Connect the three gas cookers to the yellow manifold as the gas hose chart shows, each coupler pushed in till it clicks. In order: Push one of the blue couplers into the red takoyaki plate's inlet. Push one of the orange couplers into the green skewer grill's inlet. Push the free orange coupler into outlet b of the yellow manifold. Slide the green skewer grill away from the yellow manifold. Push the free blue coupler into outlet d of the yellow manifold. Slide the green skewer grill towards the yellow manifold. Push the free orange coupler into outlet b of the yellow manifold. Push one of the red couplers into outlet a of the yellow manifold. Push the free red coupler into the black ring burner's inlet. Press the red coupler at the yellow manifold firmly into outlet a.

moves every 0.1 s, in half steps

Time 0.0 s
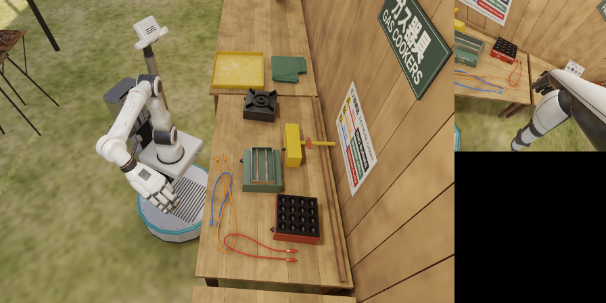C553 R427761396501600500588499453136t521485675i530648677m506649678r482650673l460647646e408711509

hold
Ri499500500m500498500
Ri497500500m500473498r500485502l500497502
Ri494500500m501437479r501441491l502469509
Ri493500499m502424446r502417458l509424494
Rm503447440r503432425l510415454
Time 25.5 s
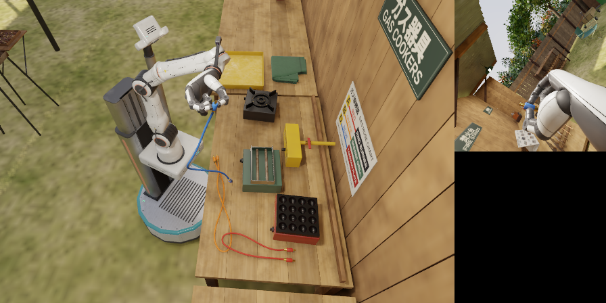C553 R488656413545500411411500455002t522548654i526579657m509564589r486561579l468559572e403711513

hold
hold
R510524502502496501500
R523550503504492502500
R531566503505490504500
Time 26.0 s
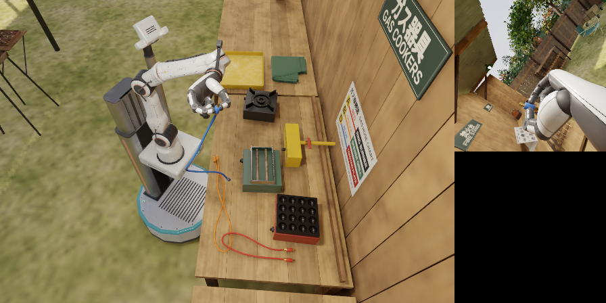C553 R491661413548501412412500452002t522548654i526579657m509564589r486561579l468559572e402711513

R535578504507488505500
R540586504507488503500
R542590503507486503500
R542594503508486506500
R540594504510486507500
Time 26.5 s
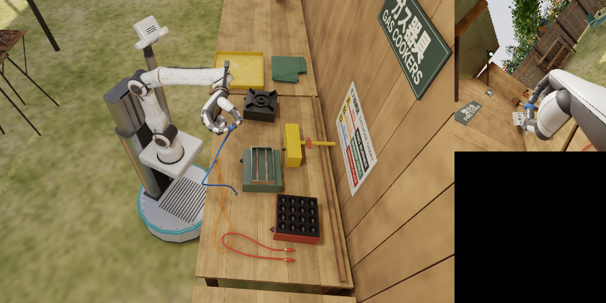C553 R503686415558507419419499442002t522548654i526579657m509564589r486561579l468559572e397711515

R540594504510486507500
R536590503509488508500
R530592502511490509500
R524590500511490509500
R518590499513490510500
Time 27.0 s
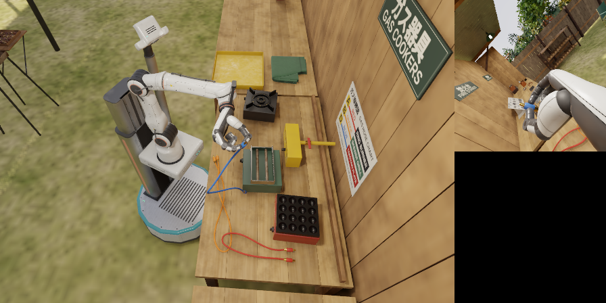C553 R513712416565518426425499434002t522548654i526579657m509564589r486561579l468559572e397711515

R513590499512492512500
R513590501511490514500
R513592501513486515500
R512588503513480516500
R513588506513476521500
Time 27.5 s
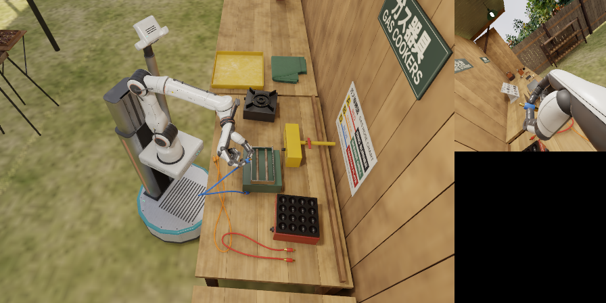C553 R518738416570533437434497425002t522548654i526579657m509564589r486561579l468559572e397711515

R514584508512472523500
R514580508510470522500
R509576508511470520500
R509574508512470523500
R512574507510470522500
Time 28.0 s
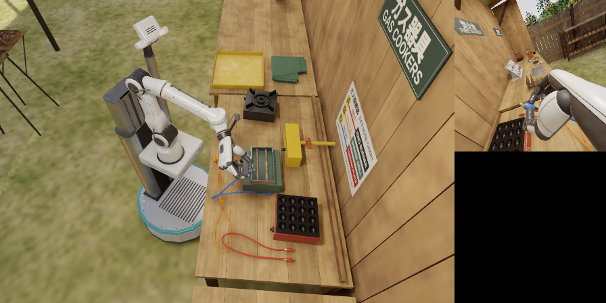C553 R522762420575553461458495410002t522548654i526579657m509564589r486561579l468559572e395712518

R515580506510470522500
R514584508510470522500
R516580509510470522500
R518586508509472524500
R523592503508474527500
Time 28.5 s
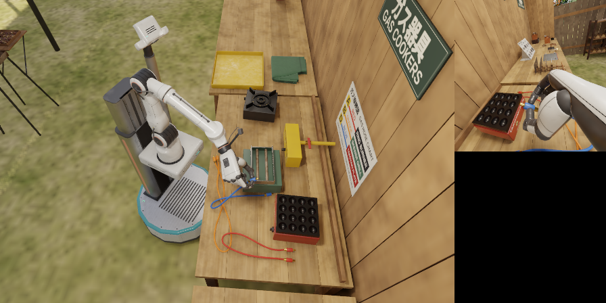C553 R527787423570571488485497401002t522548654i526579657m509564589r486561579l468559572e402711515

R525598502505478528500t502519490
R525598502502482529500
R526600500502486531500
R528600497502490531500
R524592484502500529500
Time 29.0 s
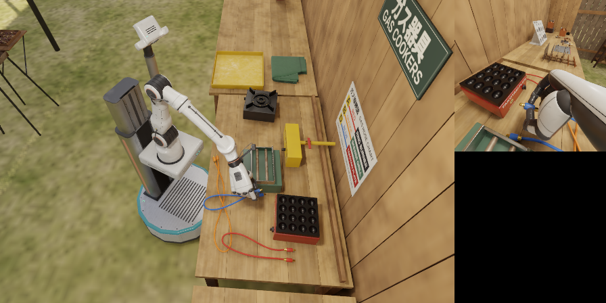C553 R533813424550586500501499400002t521548654i526579657m509564589r486561579l468559572e421712504

R516580472501512527500
R510564467501518522500
R504546467502522516500
R501528472500520511500
R502520479500516509500
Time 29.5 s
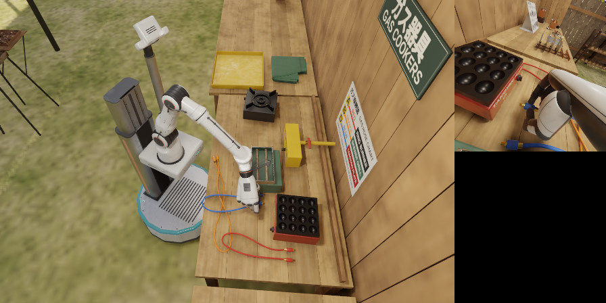C553 R536832416530595497486501401002t521548654i526579657m509564589r486561579l468559572e440718494

R500510489499508506500
hold
hold
hold
hold
R498498499
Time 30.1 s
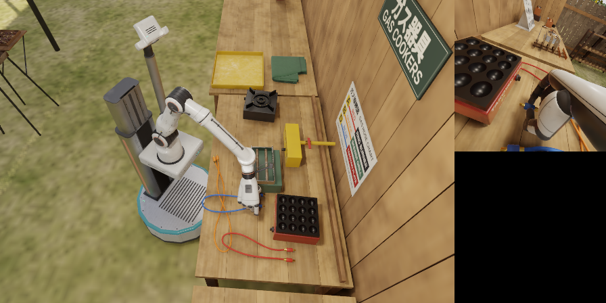C553 R536834414527596496483500401002t521548654i526579657m509564589r486561579l468559572e443719493

R498496499
hold
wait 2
R517502496501506503500
R536510492502512505500
R543516492501514507500
